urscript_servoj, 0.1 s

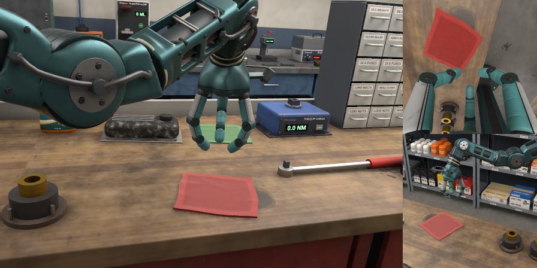R joints -32 59 55 24 -82 145, 584 365 1057, 0 0 -100, -34 -94 0, 39, tips 0 -28 152, 24 14 152, -24 14 152. Torso joints 722. Camera 370 -221 1288, 27 90 -33, 96 -27 6
servoj([-0.5566, 1.0331, 0.9632, 0.4152, -1.4235, 2.5348])
rq_move(188)
set_thumb([0.000, -0.028, 0.152])
set_index([0.024, 0.014, 0.152])
set_middle([-0.024, 0.014, 0.152])
set_torso([0.722])

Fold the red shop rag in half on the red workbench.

servoj([-0.5563, 1.0390, 0.9706, 0.4144, -1.4354, 2.5401])
set_torso([0.696])
